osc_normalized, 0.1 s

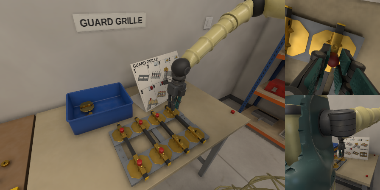R 619 -20 76, 0 0 -100, -12 -99 0, 18. Base. Camera 275 468 555, 64 -50 -58, -60 -80 1

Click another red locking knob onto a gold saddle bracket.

[0.000, 0.000, 0.000, 0.000, 0.000, 0.000, 1.00, 0.000, 0.000, 0.000]
